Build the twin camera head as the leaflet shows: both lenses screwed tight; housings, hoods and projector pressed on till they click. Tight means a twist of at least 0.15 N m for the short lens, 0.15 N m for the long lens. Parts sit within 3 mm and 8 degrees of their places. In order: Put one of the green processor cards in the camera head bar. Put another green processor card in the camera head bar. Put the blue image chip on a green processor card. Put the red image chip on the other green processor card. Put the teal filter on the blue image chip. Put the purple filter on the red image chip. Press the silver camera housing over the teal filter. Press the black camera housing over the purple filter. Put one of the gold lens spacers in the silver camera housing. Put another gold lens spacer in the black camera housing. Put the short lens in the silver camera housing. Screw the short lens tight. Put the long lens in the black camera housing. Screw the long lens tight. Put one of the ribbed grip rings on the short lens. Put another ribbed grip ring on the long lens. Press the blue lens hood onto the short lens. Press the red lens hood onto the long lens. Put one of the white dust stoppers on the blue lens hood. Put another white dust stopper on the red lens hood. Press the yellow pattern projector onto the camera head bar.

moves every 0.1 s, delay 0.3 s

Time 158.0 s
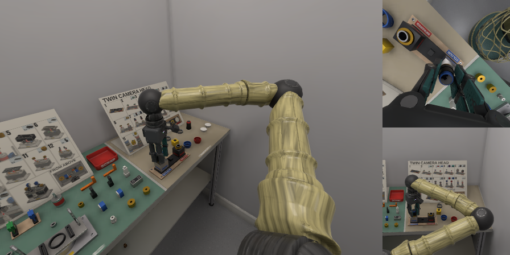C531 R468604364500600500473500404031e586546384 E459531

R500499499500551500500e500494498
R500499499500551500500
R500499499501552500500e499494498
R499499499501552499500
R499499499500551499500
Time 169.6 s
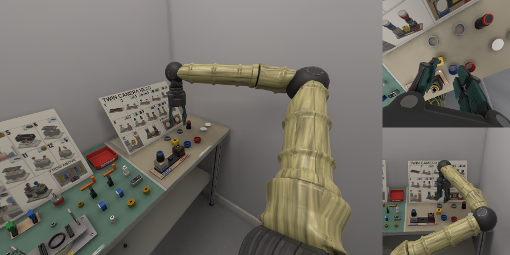C531 R483591416500600499598500518046e595534374 E459531

R515511549e491505507
R514514545
R512516540
R508516529
R504514516
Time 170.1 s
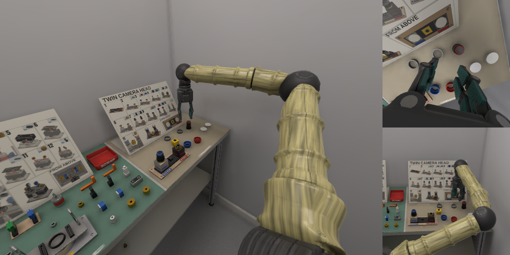C531 R492596442500600499598500518046e592538378 E459531

R502509506
hold
hold
R499500499
hold
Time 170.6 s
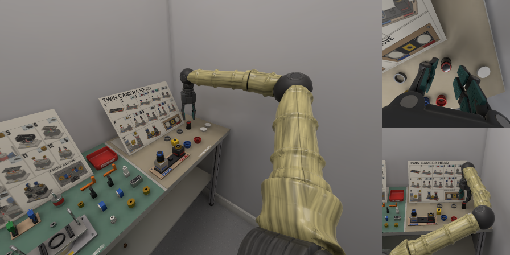C531 R495603453500600500598500518046e589539380 E459531

hold
hold
R499506500
R499514500
R500522500e501510503
R500525500e502512503
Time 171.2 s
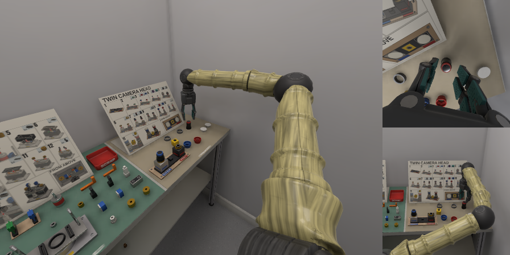C531 R495603453500600500598500518046e589539380 E459531

R500523500
R499516499500499500500
R499508499
R499503499
R500501500
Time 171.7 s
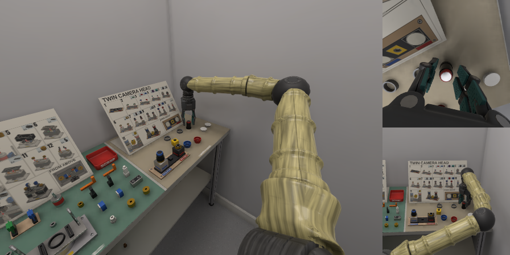C531 R495613454500600500598500518046e589543381 E459531

hold
R500499499500500500471
hold
hold
hold
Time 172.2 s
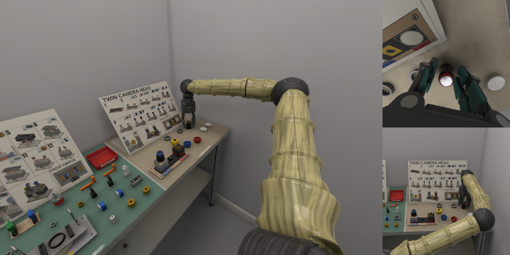C531 R495617454500600500598500518046e589544382 E459531

R499498500
R499492499500501500500
R499483496
R498473486501503500500
R496468475500505500500e510493493
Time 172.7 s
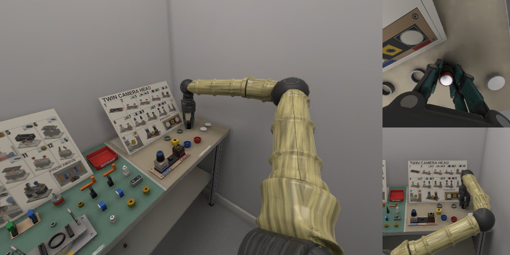C531 R495617453500600500598500518027e589544382 E459531

R494470464500505500500e514496492
R493476456499506500500
R492482451499506499500
R492485450499506499500
R491488449499506500500e512499493
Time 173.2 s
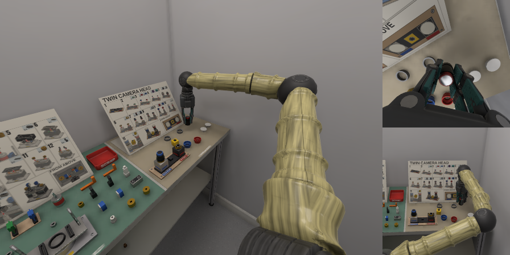C531 R493604444500600501599500512026e593541378 E459531

R491490449499506500500e511501494
R492493448499506500500
R491495448499506500500
R491496449499506500500
R492499452499506500500
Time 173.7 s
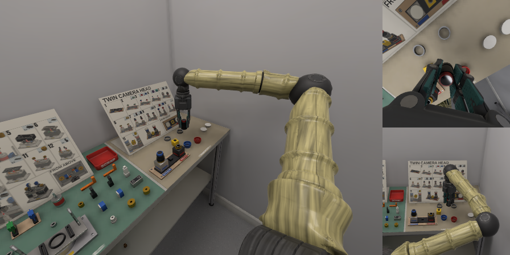C531 R489596417500600501600500501026e600539374 E459531

R493502459499505500500e501497498
R494504467499504500500e499500500
R496507479
R498508489499501500500
R499505495
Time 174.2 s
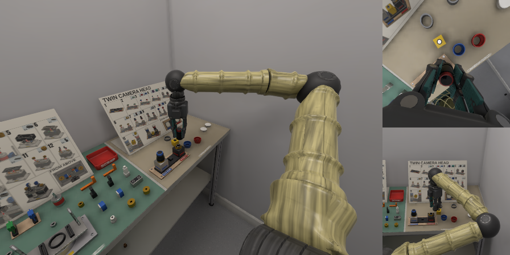C531 R485595392500600501600500490026e603537372 E459531

hold
hold
hold
hold
hold
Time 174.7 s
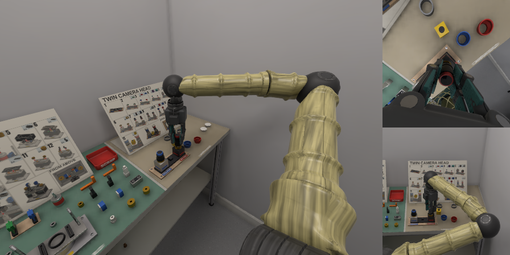C531 R484598386500600500599500488026e603537372 E459531

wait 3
R500501500
R500503500
R500504499
R500503499
R500503499
R500503500
hold
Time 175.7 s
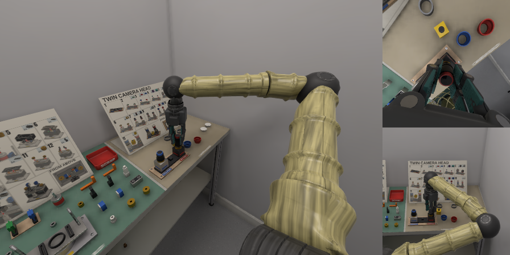C531 R484599386500600500599500488026e603537372 E459531

R500500499
hold
hold
R500501499500500500516
hold
hold
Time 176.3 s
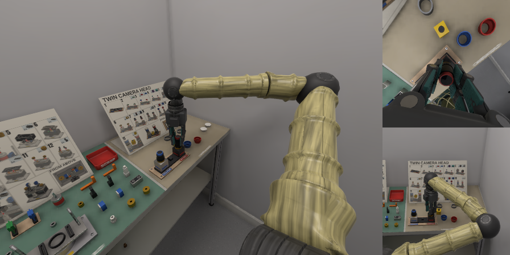C531 R484600386500600500599500488027e603538372 E459531

hold
R499499500500488500500
R499500500500467500500
R499501499500453500500e499508504
R500501499499448500500
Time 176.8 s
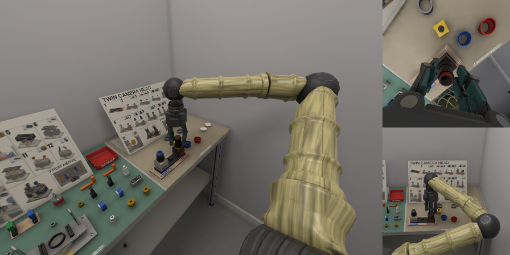C531 R484600386500600500599500488043e603538372 E459531

R500501500499447500500
R499501500500447500500e500507503
R499501499500447500500
R500501499500447500500
R500501499500447500500e501507502
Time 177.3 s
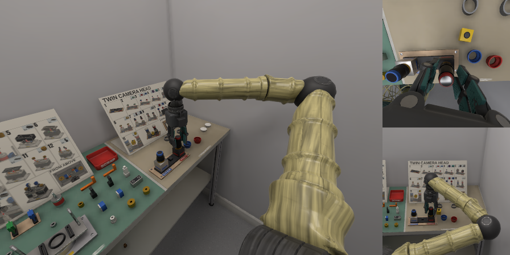C531 R484601386500600499577500564043e603541373 E459531

R500501499500448500500
R499501500499449500500
R499501500499450500500e499507503
R499501499500450500500
R500501499500450500500
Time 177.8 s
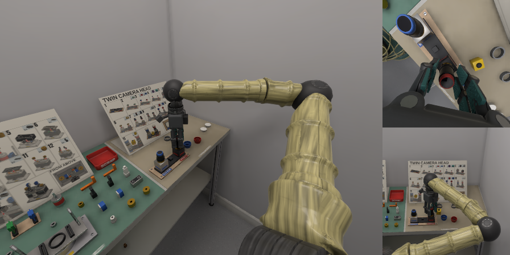C531 R484602386500600500499500600043e603545375 E459531

R500500500500450500500
R500501499500449500500
R500502499499449500500e501507502
R500501499499450500500
R499501500499450500500
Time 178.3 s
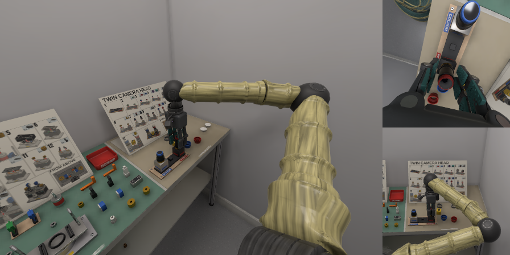C531 R484602386500600500413500550043e603547376 E459531

R499501499500450500500
R499501499500449501500e501506501
R500501500499450501500
R500501500499458500500
R500500500500469500500
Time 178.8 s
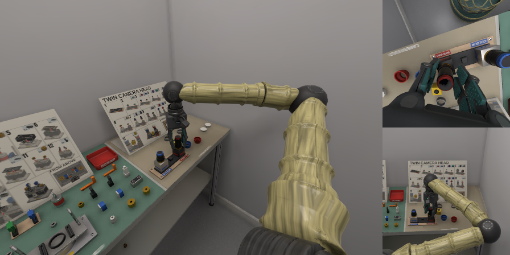C531 R484603386500600500409500459043e603549376 E459531

R499499499500482500500
hold
R500500500
hold
hold
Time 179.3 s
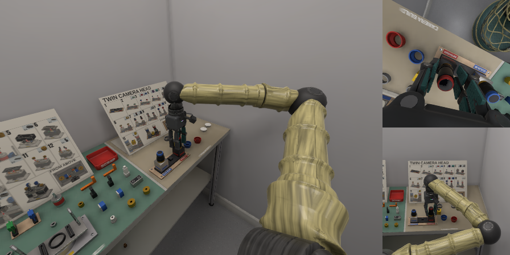C531 R484603386500600500453500412043e603551377 E459531

hold
R499499500500500500486
R500499500500503500500
R500499500501521500500e500501500
R500499499501541500500
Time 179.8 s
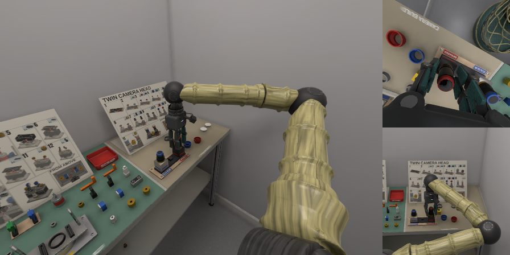C531 R484603386500600500455500411043e603551377 E459531

R500499499500550500500
R500499499500551500500e500497499
R499499499501551499500
R499499499501552499500
R500499499500552500500e500498499
